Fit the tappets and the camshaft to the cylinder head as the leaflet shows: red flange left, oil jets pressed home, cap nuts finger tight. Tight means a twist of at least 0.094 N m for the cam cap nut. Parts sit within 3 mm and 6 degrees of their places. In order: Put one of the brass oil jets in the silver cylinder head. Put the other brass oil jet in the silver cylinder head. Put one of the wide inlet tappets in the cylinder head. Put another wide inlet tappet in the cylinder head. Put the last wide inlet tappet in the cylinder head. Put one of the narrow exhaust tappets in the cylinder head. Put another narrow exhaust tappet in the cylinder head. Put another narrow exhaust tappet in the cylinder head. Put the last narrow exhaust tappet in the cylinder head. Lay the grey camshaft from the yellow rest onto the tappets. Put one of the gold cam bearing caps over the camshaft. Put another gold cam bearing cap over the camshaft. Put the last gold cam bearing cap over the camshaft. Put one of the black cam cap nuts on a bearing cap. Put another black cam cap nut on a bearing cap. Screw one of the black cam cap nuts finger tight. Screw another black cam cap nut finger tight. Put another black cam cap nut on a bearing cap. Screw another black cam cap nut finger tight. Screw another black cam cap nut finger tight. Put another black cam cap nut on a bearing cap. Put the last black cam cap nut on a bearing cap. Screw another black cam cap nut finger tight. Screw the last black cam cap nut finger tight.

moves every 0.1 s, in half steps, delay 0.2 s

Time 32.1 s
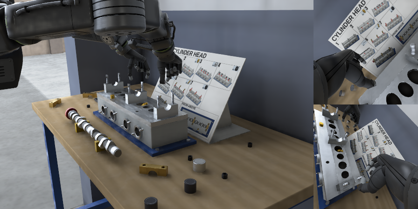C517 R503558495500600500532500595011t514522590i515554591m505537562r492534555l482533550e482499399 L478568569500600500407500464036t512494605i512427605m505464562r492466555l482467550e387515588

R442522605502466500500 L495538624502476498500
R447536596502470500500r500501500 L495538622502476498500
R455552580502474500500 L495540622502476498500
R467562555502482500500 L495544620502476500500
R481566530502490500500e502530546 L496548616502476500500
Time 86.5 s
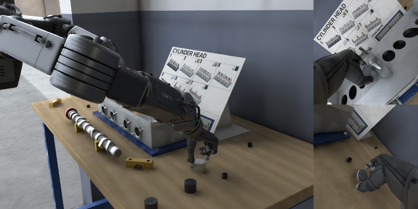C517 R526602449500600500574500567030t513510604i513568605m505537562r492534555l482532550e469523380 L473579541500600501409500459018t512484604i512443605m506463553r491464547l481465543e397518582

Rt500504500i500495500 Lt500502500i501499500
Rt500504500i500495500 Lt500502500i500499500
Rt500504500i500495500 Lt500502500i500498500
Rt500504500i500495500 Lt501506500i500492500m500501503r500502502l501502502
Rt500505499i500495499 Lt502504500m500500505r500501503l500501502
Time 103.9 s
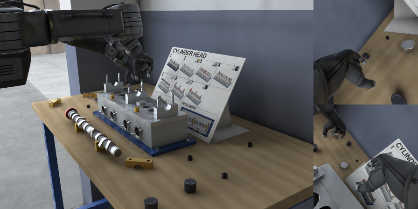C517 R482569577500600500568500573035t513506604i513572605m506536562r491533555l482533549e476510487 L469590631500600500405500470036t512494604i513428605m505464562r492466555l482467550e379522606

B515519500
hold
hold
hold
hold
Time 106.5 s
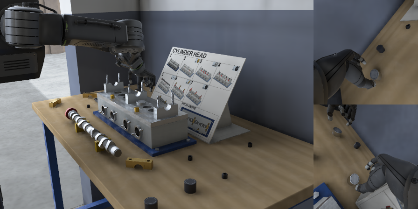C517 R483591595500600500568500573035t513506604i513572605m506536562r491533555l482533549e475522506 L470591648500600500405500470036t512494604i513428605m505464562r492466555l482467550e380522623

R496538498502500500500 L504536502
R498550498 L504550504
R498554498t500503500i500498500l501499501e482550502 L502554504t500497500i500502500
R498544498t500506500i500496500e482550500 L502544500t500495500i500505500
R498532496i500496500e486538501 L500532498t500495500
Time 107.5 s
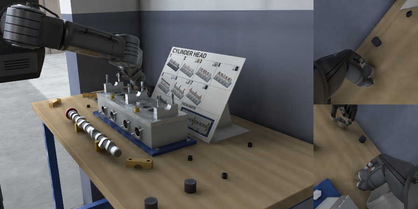C517 R483603596500600500568500573024t513514604i513565606m506536562r491533555l482533550e471533506 L471603650500600500405500470025t512487604i513435605m505464562r492466555l482467550e385529620

Rt500504500i500494500 Lt500496500i500505500
Rt500501500i500494500 Lt500499500i500506500
R498492496t501511498i502488497m500500499r500501499l500500499 L498494496t501493499i501508498
R498468496t502524493i503477492m500500498r500500498l500500498 L499472492t502479495i503520494m500500498r500500498l500500498
R499438494t503535487i505469486m500500497r500500497l501500498 L502446482t503467488i504529487m500500497
R495406486l501500498 L504430456t503466487i504530486r500500498
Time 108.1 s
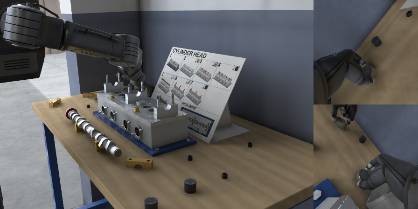C517 R483603596500600500568500573019t513516605i513559606m506536562r491534555l482533550e471533506 L471603650500600500405500470020t513485605i513441606m505464562r492466555l482467550e385529620

R490388475t503535486i506468485m500500497r500500498l501500498e536436475 L507426426t504466487i504532485m500500497r500500498l501500498
R486384459r500500498l500500498 L509434400r500500498
R483388442m500500497r500500498l500500498 L508444386i504532485m500500497r500500498l500500498e493466507
R481402422 L509452378r500500498l500500498
R482414408m500500497r500500498l500501498 L505458374
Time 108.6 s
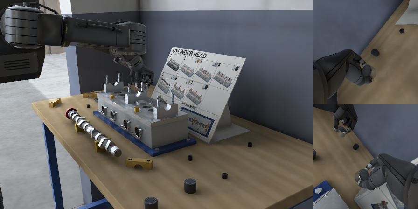C517 R481584592500600501568499573017t513518604i513558605m506537557r492533552l483533547e479522501 L473590639500600500405500470017t512482604i512442605m505464558r492466552l483467547e380521623

R487430394e540450415 L503460374m500500498r500500498l500500498
R492442387e532440410 L499462371
R497452379m500501499r500501499l500501499e527442400 L497464371m500500498r500500498l500499498
R501460376e519454395 L493466371
R505468374 L489468373
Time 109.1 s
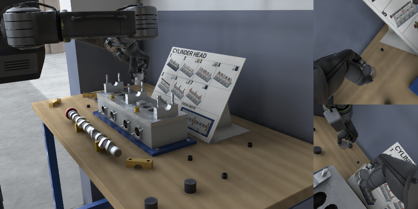C517 R478565572501600502568498574016t512518604i513558605m506537554r492533549l482534544e488510483 L474581612500600500405500470017t513482604i513442605m505464555r492466549l482467544e381517624

R511474374m500501499r500501499l500501499 L485468374m500499499r499499499l500499499
R517480375 L479472374
R521484373e488494366 L471476375e550496480
R525492374e476498363 L463480378e554480479
R531498376t504534486r500501499e464504362 L454488383r500499499e561464473
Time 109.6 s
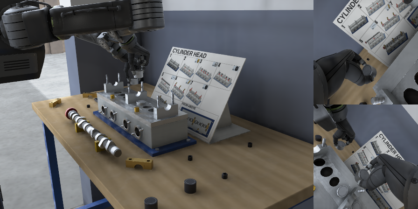C517 R480558544500600501568499574017t512518604i513558605m506538553r492535548l482535543e491503455 L471574583500600500405500470017t513482604i513442605m505463553r491465548l482465543e388516621

R539512381e454522367 L454502408e552462477
R542526389 L461512438e538470479
R540548407 L475512468e521484488
R536564431 Le510492495
R526572458
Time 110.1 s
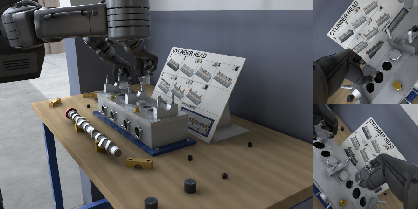C517 R488559517500600501568499574017t512518604i513558605m506538552r492536547l482535543e482506424 L463572560500600500405500470018t513482604i513442605m505463553r491464547l482465542e399510616

R514566479
R503544492
hold
hold
R496498500
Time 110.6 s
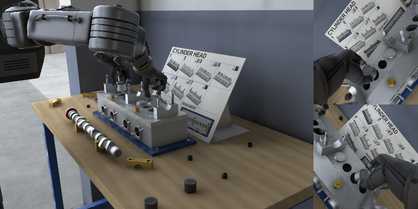C517 R494573507500600501568500574017t512518604i513558605m506538552r492536547l482535543e477511415 L462573559500600500405500470018t513482604i513442605m505463553r491464547l482465542e401509615

hold
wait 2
R498498502 L498500502
R496498504 L496500504
L496500504
hold
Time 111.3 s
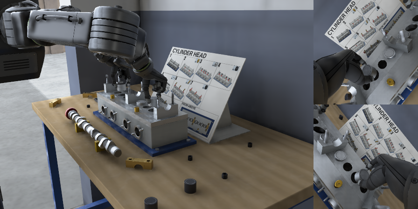C517 R494574507500600501568500573017t512518604i513558605m506538552r492536547l482535543e477512416 L462573559500600500405500470018t513482604i513442605m505463553r491464547l482465542e401509615

hold
Rt505534487i505468486
hold
R498494500 L498496500
R498486500e502490502 L498488500e500488502
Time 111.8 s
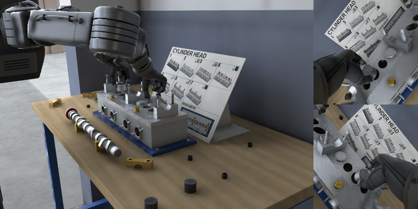C517 R494574507500600501568500573017t513518604i513558605m506538552r492536547l482535543e477512416 L461573559500600500405500470018t513482604i513442605m505463553r491464547l482465542e400510615

R498474500e502476502 L496474500e500474502
R498460500e502464502 L496460500e500464500
R496448500e500458502 L496450502e498458502
R496444500e502454502 L498444502e498452502
R496452502e502456502 L498452500e500456500
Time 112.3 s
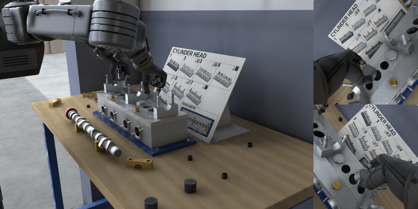C517 R494568507500600501568500573017t513518605i513558605m506538552r492536547l482535543e477508416 L461568559500600500405500470018t513482604i513442605m505463553r491464547l482465542e400506615

R498460502e502462504 L498458500e500460500
R498462500e502462502 L498462500e502462500
R498456500e502456502 L498456502e500456500
R496452500e502452502 L496452500e500454500
R496452500e502454502 L496452500e500454500
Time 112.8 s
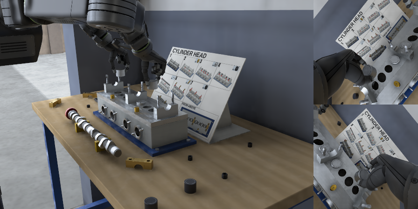C517 R494558507500600500568500573017t514518605i513558605m506538552r492536547l482535543e477499416 L461558559500600500405500470018t513482604i513442605m505463553r491464547l482465542e400496615

R496454500e502458502 L496456500e502460500
R498454500e502456502 L498456500e500456500
R498456500e502458502 L498458500e502460500
R498456500e502456502 L498454500e500456500
R498456500e502458502 L498456502e500456500
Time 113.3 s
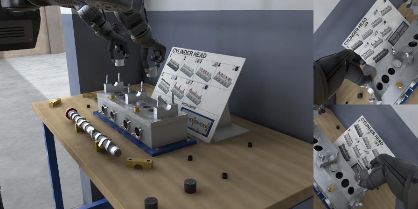C517 R494548507500600501568500573017t514518605i513558605m506538552r492536547l482535543e477488416 L461548559500600500405500470018t513482604i513442605m505463553r491464547l482465542e400486615

R496458502e502460504 L496458502e500458500
R496458502e502456504 L496458500e500458500
R496460500e504452504 L496460500e502456500
R498466500e504460504 L496468500e502464500
Re502478504 Le500480500
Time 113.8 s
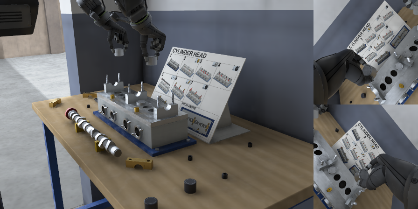C517 R494538507500600501568500573017t514518605i513558605m506538552r492536547l482535543e477478416 L461538559500600500405500470018t513482604i513442605m505463553r491464547l482465542e400476615

hold
hold
hold
hold
R496528502 L498530500e510500495
R496564502 L498564502
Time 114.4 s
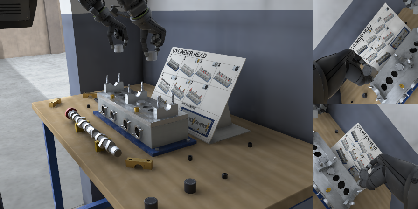C517 R494535507500600501568500573017t514518605i513558605m506538552r492536547l482535543e477473416 L461535559500600500405500470018t513482604i513442605m505463553r491464547l482465542e400471615

R498600502 L498598502500502498500e515544487
R500618502498502500500 L500616504e513564485
R498626502 L498628502e508584483
R496626502 L498626502e502592480
R496610500500500498500 L496610502
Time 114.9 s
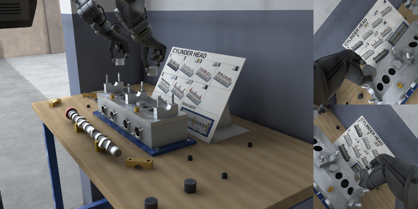C517 R494551508500600500568500573017t514518605i513558605m506538552r492536547l482535543e479479420 L462551559500600500404500471018t513482604i513442605m505463553r491464547l482465542e403478613

R496586500 L496586502
R496550500 L496552500
R496522500
Rt503534486 L496504500
hold
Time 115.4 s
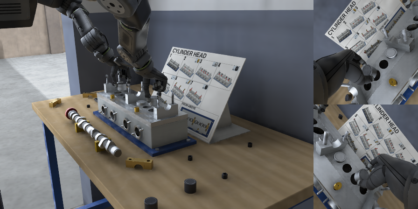C517 R494574508500600500568500573017t514518605i513558605m506538552r492536547l482535543e481490427 L462574560500600500404500471018t513482604i513442605m505463553r491464547l482465542e403494609

hold
R496506500 L498506502
R496514498 L498514502
R496518498502500500500 L496520500
R496518500 L496520500
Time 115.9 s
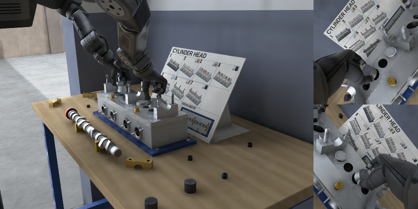C517 R494575508500600500568500573017t514518604i513558605m506538552r492536547l482535543e481491427 L462576560500600500404500471018t513482604i513442605m505463553r491464547l482465542e402495609

R498516500 L496518500
R498514500t502526491i504475490 L498514500t503474491i503525491
R498510500t500509498i501491498 L498510500502500500500t501491498i501509498
R498506502t500499500i499500500 L498506500t500501500i501500500e509498495
Rt502499500i496501500 Li501499500
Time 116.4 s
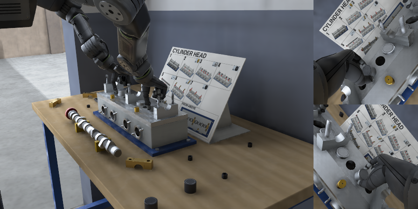C517 R494580508500600501568500573017t512518604i518559606m506538552r492536547l482535543e481493428 L462580560500600500404500471018t513483604i512442605m505463553r491464547l482465542e402498608

Rt502499500i499502500 Lt500501500i501498500
Rt501498500i499502500 Lt500501500i501498500
Rt500494499i499505499m500499501r500499501l500499501 Lt500505500i500495500m500500501r500501501l500500501
Rt499493500i499506500m500499505r500498503l500500502 Lt500506500i500493500m500501505r500502503l500501503
Rt499496500i499504500m500498506r500499505l500499503 Lt500503500i500495500m500501506r500501505l500502505
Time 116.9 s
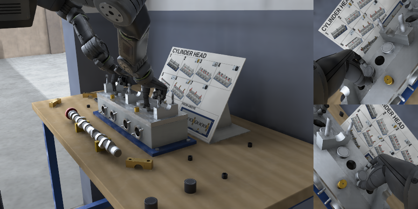C517 R494580508500600501568500573023t514515604i514562606m506538552r492536547l482535543e481494428 L462581560500600501404500471023t513486605i513438605m505463553r491464547l482465542e403498607

Rt499500500m500499506l501498503 Li500498500m500501506l500501503
R496494500m500500505r500500502l501498504 L498496502t500499500m500500504r500500502
R494472497r500500502 L500480502m500500503r500500502l501500501
R493450491t500499500i500503499l500500503 L505464507t500502500i500498500
R484440473500498500500i500503500r500500502e491460463 L528460525t500502500r500500502l500500501
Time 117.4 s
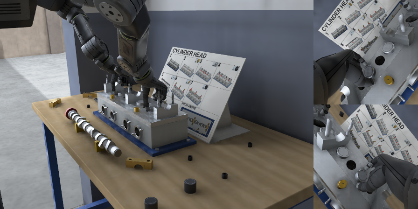C517 R494580508500600501568500573028t513510604i513567606m506536561r492534552l482533548e481494428 L462580560500600501404500471028t513489605i513433605m505464561r491466552l481467547e403498607

R475448448m500500501 L550468549r500500502l500500501
R467464417500496500500r500500502 L561482578l500500501e503466510
R467484393500494500500 L555496599l500500501e495470514
R473498377500494500500 L532508615r500500501l500500501
R477510371498494502500 L505516623
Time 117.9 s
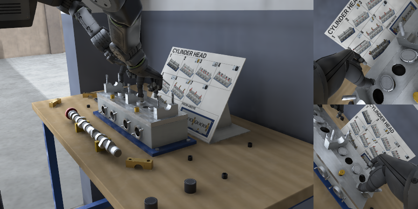C517 R490569497501600501567499574031t513510604i513570606m506537562r492534555l482533550e476486417 L471574570500600501404500471031t513491605i513431605m505464562r491466555l482467548e403492610

R485516372498494502500 L477522624l501500501
R489522373498492500500 L455526620e441496535
R497524373500494500500 L438530613e435496534
R501528372500494500500 L426532604e435500530
R505528372500494500500 L419534595
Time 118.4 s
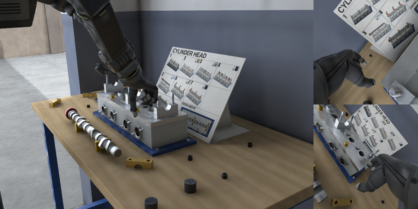C517 R486572468500600500563499578031t513509604i513570606m506537562r492534555l482533550e459478398 L469579597500600501404500471031t513491605i513431605m505464562r492466555l482467550e394489616

R507530372500494500500 L418538587
R509530372498494500500 L432542564
R511532374498494500500 L452542542
R513534375498494502500e469522489 L474528520
R515536377500494502500e504510502
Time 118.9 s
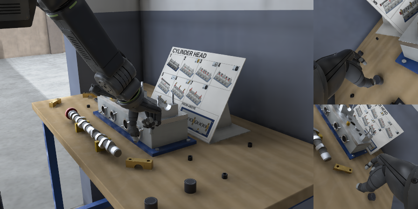C517 R488579439501600500559499581031t513509604i513570606m506537562r492534555l482533550e445474390 L453587616500600501404500471031t513491605i513431605m505464562r492466555l482467550e379491622

R519534375500494502500e548498520
R523532382500494498500 L500500500
R523532404
R518532431
R509524465498498498500
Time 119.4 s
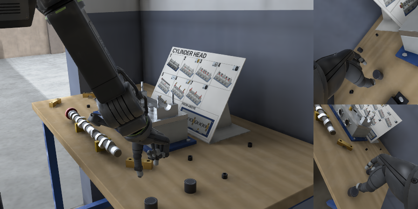C517 R492587410499600501555499584031t513509604i513570606m506537562r492534555l482533550e448477391 L451590618500600501404500471031t513491605i513431605m505464562r492466555l482467550e377493622

R499512486
hold
hold
hold
R496518504498500500500 L500520500498500500500
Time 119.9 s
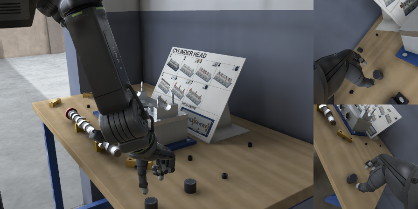C517 R494590404500600501554499584031t513509604i513570606m506537562r492534555l482533550e458480398 L451590618500600501404500471031t513491605i513431605m505464562r492466555l482467550e377493622

R491538505 L502540500
R491552507498500502500e527546531 L502556498
R491554505t500503501i500498500 L500556498t500497500i500503500
R494546503t500506501i500496500 L498546498500500500500t500495500i500505500
R494534501t500505500 L496532500t500495500
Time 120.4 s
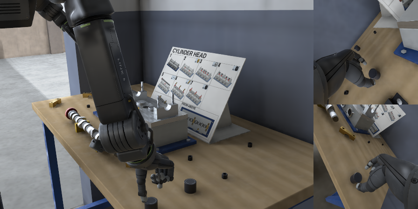C517 R494597404500600500554500584031t513509604i513570606m506537562r492534555l482533550e462484401 L452598618500600500404500471031t513491605i513431605m505464562r492466555l482467550e378498620

Rt500504500i500495500 L496518500t500496500i500505500
Rt500505500i500495500 Lt500496500i500505500
R498500500t500504500i500494500 Lt500496500i500505500
Rt500505500i500494500 Lt500496500i500505500
Rt500505500i500494500 Lt500496500i500505500
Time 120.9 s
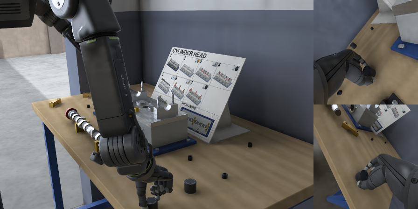C517 R493603404500600500554500584020t513517605i513563606m506537562r492534555l482533550e464492405 L452603618500600500404500471021t513484605i513439605m505464562r492466555l482467550e380503617

Rt500505500i500493500 Lt500495500i500505500
Rt500507498i501492498 Lt500495499i500506499
R498494502t501520494i503480493m500500498r500500498l500500498 L498494500t501482495i502518494m500500498r500500498l500500499
R497474506t503531487i505470486m500500497l501500498e484470476 L502474498t503471489i505528487m500500497l500500498
R501448514500504500500t504534485i506468484r500500497e473440461 L509448493t503467486i505531484r500500497
R509428535500508500500t504534485m500500497l501500498 L524432476t503466486i506532484m500500497l501500498
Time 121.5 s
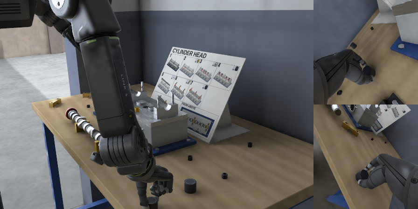C517 R493603405500600500554501584014t513520605i513557605m506537562r492534555l482533550e464492405 L452603618500600500404500471015t513481605i513443606m505464561r492466555l482467550e380503617

R514420564500514500500i505468484r500500498 L542428458r500500498l501500498e537448507
R520424586500518500500m500500497r500500498l500500498 L560436437m500500497r500500498
R527426599502520498500r500500498l500500498 L571444424r500500498l500500498
R529432605502522498500 L572452412
R525434607502522498500m500500498r500500498l500500498 L569454406t505467486m500500498r500500498l500500498e571484470
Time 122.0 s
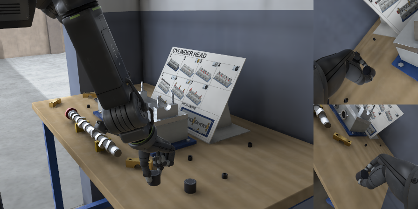C517 R495589414499600498560502580013t512521604i513557605m506537557r492534551l483533546e455477395 L459590611500600500404500471013t512480604i514444605m505464557r492466552l483467546e384494619

R520436608502522500500 L561458399e569486466
R518438608502524500500 L553458396e565490464
R516440610500524500500m500500498r499501498l500501499 L540460389t506467486m500499499r500499498l500499499e560496463
R514440612500524498500 L528462386e554498463
R510442613502522498500 L508466382e545504464
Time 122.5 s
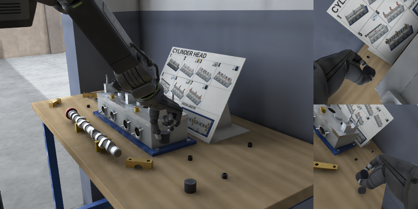C517 R502575439499600499574501568013t512521604i513557605m506537555r492534549l482533544e450473392 L475580589500600500404500471013t512480604i514444605m505464554r492466549l482467544e399491613

R508446615502524498500 L490472383e539506465
R506450617502524500500 L466482387e531512469
R501454619500524500500 L449490395e520520474
R495462622500524500500 L443502419e512522479
R487474623500524498500 L451512445e505524484
